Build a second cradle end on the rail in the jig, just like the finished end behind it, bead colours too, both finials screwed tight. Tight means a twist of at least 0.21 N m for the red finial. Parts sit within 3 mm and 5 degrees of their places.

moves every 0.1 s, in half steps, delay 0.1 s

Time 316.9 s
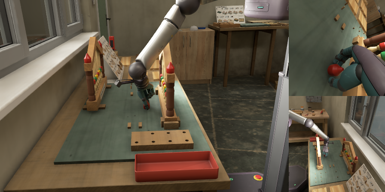C521 R499620539524597501497500600033t515523624i523571625m506570625r490540566l479539559e546503530

Rt500504500i500496500m500495500
Rt500505500i500496500m500495500
Rt500500499i500496500m500499500
Rt500504499i500499500m500498499
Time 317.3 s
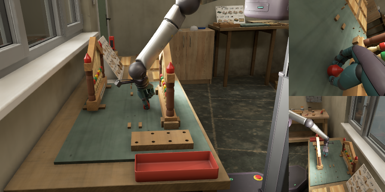C521 R499620539524597501497500600026t515525625i524567625m507565626r490540566l479539559e546503530

Rt501511497i500497499m500495498r500500498l500500499
Rt502518496i499495498m499493497r500500497l500500497
Rt502518495i499493498m499492497l501500497
R502496500m499491497r500500497
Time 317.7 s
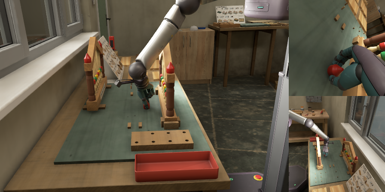C521 R499620539524597501497500600024t515527624i524566625m506565625r490540564l478539558e546503530

R502484500i499492498r500500497l501501498
R500468502t501515496l500500498
R502446500500496500500t500515496m500490496r500500497l500500498
R498426498500490500500l500500498
